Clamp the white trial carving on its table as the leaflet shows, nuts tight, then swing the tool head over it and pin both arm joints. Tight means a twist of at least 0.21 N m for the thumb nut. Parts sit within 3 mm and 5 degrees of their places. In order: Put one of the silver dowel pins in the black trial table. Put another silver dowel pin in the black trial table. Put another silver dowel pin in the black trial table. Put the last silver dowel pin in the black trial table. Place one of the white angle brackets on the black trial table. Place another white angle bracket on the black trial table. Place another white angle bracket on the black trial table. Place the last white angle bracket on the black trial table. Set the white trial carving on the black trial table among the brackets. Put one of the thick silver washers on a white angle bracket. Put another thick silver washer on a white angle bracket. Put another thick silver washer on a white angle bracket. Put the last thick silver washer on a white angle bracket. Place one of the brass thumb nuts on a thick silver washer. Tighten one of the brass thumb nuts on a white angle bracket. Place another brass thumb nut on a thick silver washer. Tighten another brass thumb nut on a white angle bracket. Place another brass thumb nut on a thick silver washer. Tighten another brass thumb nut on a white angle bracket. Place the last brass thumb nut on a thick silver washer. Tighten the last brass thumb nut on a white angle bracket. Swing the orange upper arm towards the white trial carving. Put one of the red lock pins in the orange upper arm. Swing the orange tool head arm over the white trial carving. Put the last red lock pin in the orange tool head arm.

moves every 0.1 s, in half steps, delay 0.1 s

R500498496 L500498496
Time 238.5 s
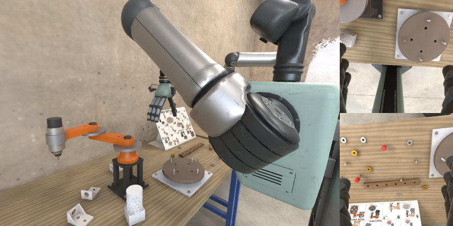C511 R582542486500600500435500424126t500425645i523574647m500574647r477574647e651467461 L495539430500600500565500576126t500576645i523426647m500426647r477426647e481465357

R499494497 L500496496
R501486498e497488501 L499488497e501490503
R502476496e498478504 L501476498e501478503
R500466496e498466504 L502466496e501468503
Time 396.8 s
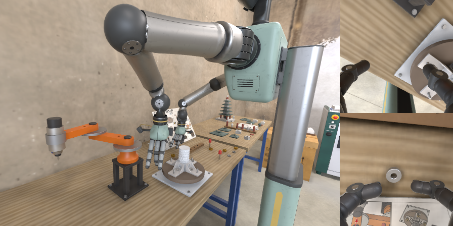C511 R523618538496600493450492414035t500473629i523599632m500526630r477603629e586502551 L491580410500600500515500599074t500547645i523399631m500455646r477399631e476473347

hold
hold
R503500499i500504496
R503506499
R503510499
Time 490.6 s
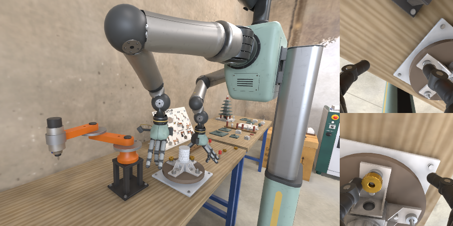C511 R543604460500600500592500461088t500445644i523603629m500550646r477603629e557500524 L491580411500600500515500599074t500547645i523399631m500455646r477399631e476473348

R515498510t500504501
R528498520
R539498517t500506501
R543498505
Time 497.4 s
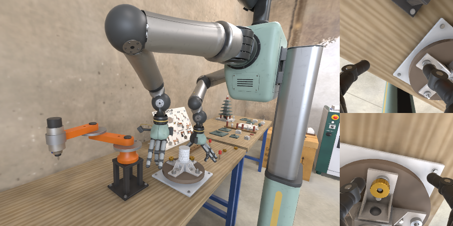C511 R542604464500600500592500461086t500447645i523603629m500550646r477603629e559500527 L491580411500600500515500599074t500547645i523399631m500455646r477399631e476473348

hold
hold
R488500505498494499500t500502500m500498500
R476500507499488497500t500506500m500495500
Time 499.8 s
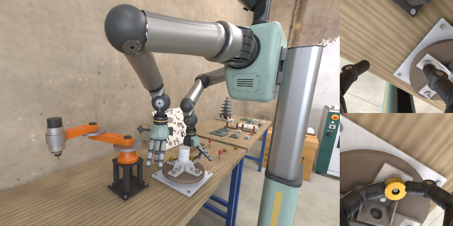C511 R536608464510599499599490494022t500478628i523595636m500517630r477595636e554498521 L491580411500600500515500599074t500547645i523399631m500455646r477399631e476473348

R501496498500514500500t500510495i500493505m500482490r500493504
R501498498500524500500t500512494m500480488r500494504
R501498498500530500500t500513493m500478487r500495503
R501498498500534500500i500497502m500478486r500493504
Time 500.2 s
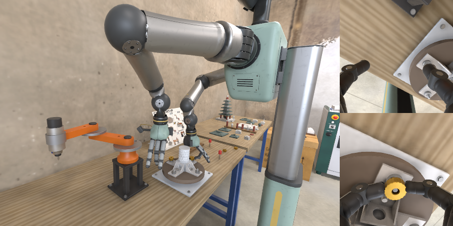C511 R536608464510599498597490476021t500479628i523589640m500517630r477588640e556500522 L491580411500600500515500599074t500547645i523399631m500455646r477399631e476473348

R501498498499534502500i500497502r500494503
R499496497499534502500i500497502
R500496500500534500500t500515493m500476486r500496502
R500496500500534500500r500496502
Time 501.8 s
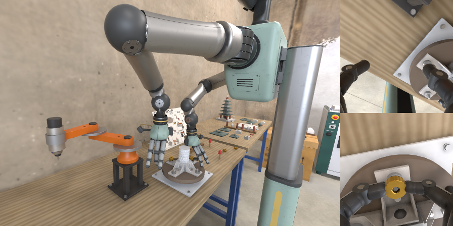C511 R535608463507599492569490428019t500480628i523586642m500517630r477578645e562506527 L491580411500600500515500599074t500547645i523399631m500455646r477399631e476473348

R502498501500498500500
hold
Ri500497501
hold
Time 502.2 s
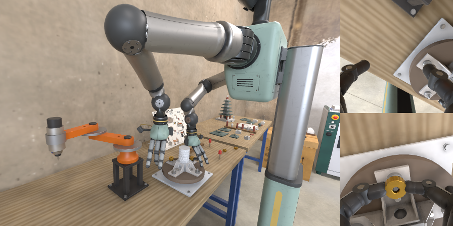C511 R535608463507599492570490430019t500480628i523580644m500517630r477578645e562506527 L491580411500600500515500599074t500547645i523399631m500455646r477399631e476473348

Ri500497501
R503498499500502500500i500497501
R503498499500510500500
R503498499500518500500
R503500499500520500500
R503500499500520500500
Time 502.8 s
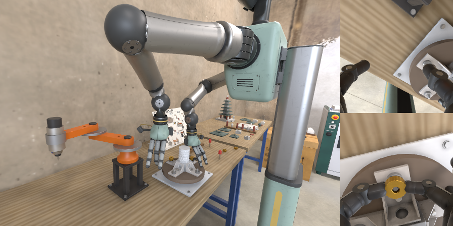C511 R535608463506599492563490423019t500480628i523578645m500517630r477578645e563507528 L491580411500600500515500599074t500547645i523399631m500455646r477399631e476473348

R503498499500514500500
hold
hold
Rt500510495m500482490
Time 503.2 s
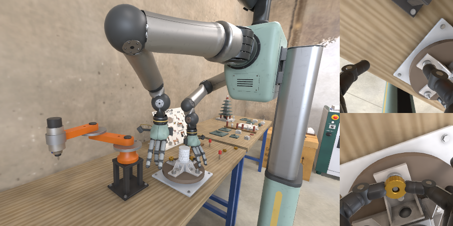C511 R535608463506599491559490420021t500479628i523578645m500517631r477578645e563507528 L491580411500600500515500599074t500547645i523399631m500455646r477399631e476473348

Rt500503499m500493498
Rt500499500m500499500
Rm500501500
Rt500500499
Rt500500499m500501499
Rt500497499m500502499
Rt500493501i500508496m500508499r500508496
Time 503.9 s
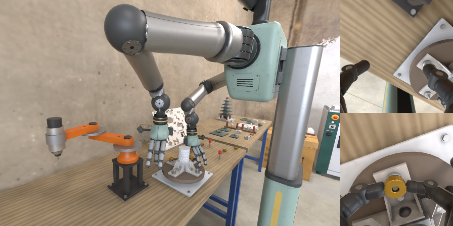C511 R535608463506599491558490420026t500476628i523578645m500519630r477578645e563507528 L491580411500600500515500599074t500547645i523399631m500455646r477399631e476473348

Rt500490501i500514493m500511500r500516491
Rt500493501i500514492m500508500r500517490
Rt500498500i500513491m500503500r500516490
Rt500501500i500512491r500510492
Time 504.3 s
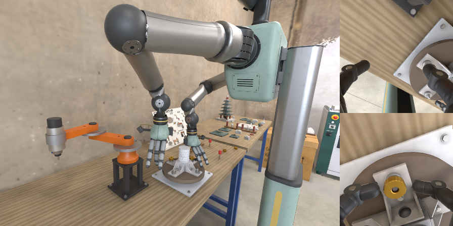C511 R536608463506599491558490419041t500469628i523594636m500528630r477597634e563508528 L491580411500600500515500599074t500547645i523399631m500455646r477399631e476473348

Rr500507494
Ri500506495r500504496
R502496501i500503498
R502482501r500502499
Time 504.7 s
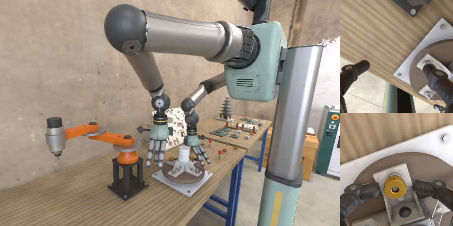C511 R535608463506599492558490419039t500471629i523602630m500528630r477602629e563507528 L491580411500600500515500599074t500547645i523399631m500455646r477399631e476473348

R504466502
R515450510500510500500e501470523
R530442524502520501500e504450539
R550454546502528501500e527458558
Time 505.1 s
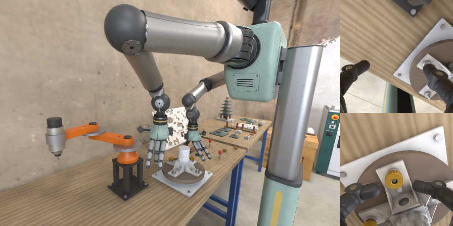C511 R538598465505600492552490415039t500471629i523602629m500528630r477603629e564501533 L491580411500600500515500599074t500547645i523399631m500455646r477399631e476473348

R570476564500534500500e558480573
R580496574500536500500
R579504576502534501500
R581508577503532499500
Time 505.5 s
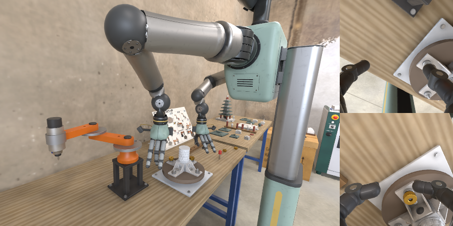C511 R554596481502600492529491405039t500471629i523602629m500528630r477603629e580498549 L491580411500600500515500599074t500547645i523399631m500455646r477399631e476473348

R580508574501532498500
R581508572500532500500
R581508572502532501500
R581508572503534499500
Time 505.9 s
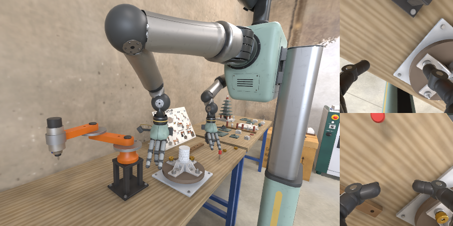C511 R571598496500600492505492400039t500471629i523602629m500528630r477603629e604497562 L491580411500600501515500599074t500547645i523399631m500455646r477399631e476473348

R581508572503534499500
R582510575502532501500
R585512577500532500500
R583514578501534498500
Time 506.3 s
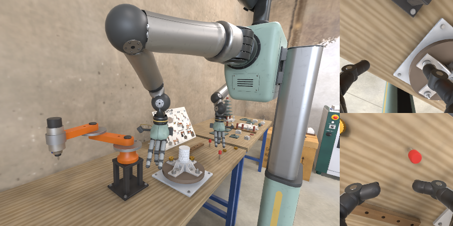C511 R591600515499600493477493403039t500471629i523602629m500528630r477603629e635493566 L491580411500600500515500599074t500547645i523399631m500455646r477399631e476473348

R579516576503534499500
R569526565503532499500
R558538552500532500500
R536550534502524501500
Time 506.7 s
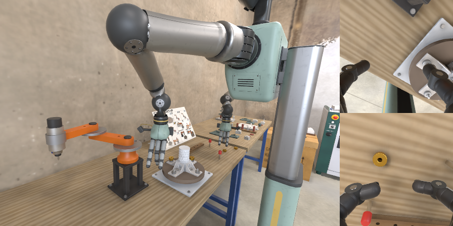C511 R604606527498600495456494410039t500471629i523602629m500528630r477603629e657488562 L492579411500600500515500599074t500547645i523399631m500455646r477399631e476473348

R517554514502514501500
R507544504e480516503
R503530499500502500500
R501514498
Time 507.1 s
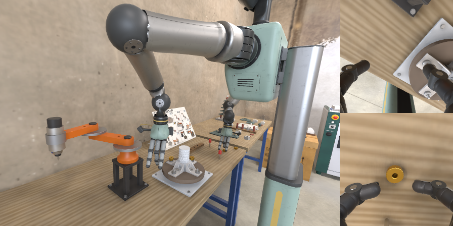C511 R606616529498600495450495413039t500471629i523602629m500528630r477603629e655491562 L491580411500600500515500599074t500547645i523399631m500455646r477399631e476473348

hold
hold
hold
hold
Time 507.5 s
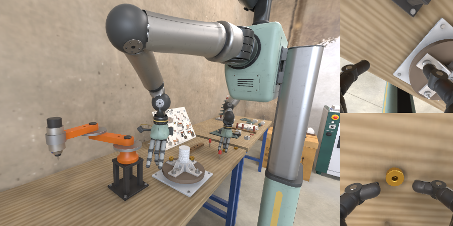C511 R606616529497600495450495414039t500471629i523602629m500528630r477603629e655491562 L492580411500600500515500599074t500547645i523399631m500455646r477399631e476473348

hold
hold
R498500499
hold
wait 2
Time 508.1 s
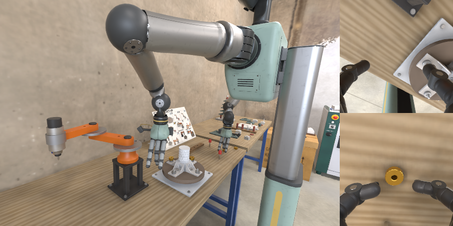C511 R606616529497600495450495413039t500471629i523602629m500528630r477603629e654491562 L492579411500600500515500599074t500547645i523399631m500455646r477399631e476473348

R503500499
R503506499
R501510498
R501510498
R501510498
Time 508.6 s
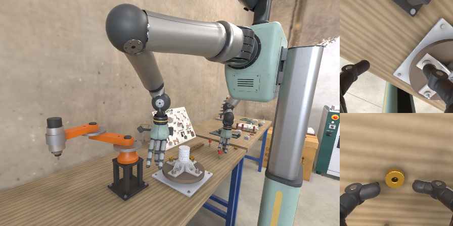C511 R606618529498600495450495414039t500471629i523602629m500528630r477603629e654492562 L492579411500600500515500599074t500547645i523399631m500455646r477399631e476473348

R501510498
R501510498
R501508498
R501508498
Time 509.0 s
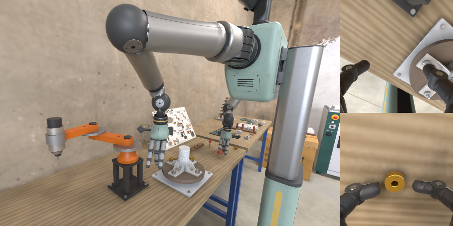C511 R606621529498600495450495413039t500471629i523602629m500528630r477603629e652494562 L491579411500600500515500599074t500547645i523399631m500455646r477399631e476473348

R501510498
R501510498
R503508499
hold
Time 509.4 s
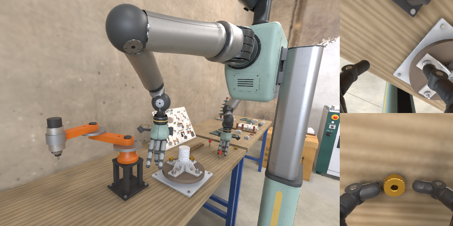C511 R606623529498600495450495414039t500471629i523602629m500528630r477603629e651495562 L491579411500600500515500599074t500547645i523399631m500455646r477399631e476473348

R502500496
hold
R501500498
Rt500503500m500498500
Rt500506500m500494500
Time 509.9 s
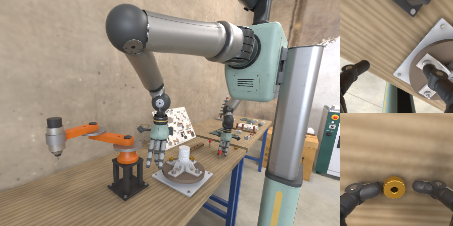C511 R606623528498600495450495413038t500472629i523602629m500527630r477603629e651495562 L491579411500600500515500599074t500547645i523399631m500455646r477399631e476473348

Rt500509500m500491500
Rt500511500m500489500
Rt500509500m500493500
Rt500499500m500499500
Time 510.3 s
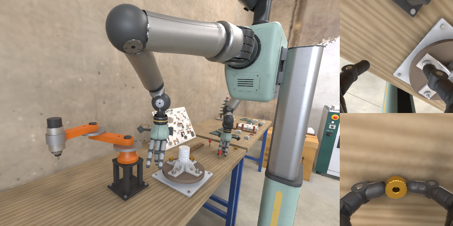C511 R606623529498600495450495413023t500480630i523602629m500520631r477603629e651495562 L492579411500600500515500599074t500547645i523399631m500455646r477399631e476473348

Rt500496499i500499501m500497498r500499501
Rt500497498i500495504m500494497r500496504
R501500498503500499500t500499498i500494505m500495497r500493506
Rt500503498i500494505m500494498r500492506
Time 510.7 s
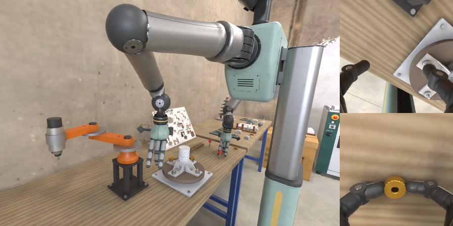C511 R606623528498600496450495413024t500476629i523599633m500517630r477600632e651496562 L492580411500600500515500599074t500547645i523399631m500455646r477399631e476473348

R501498498500500500500t500504499i500494505m500496499r500493505
Ri500494505r500494504
R502498501t500504499i500494504m500496499r500493504
R502494501i500497502r500493504
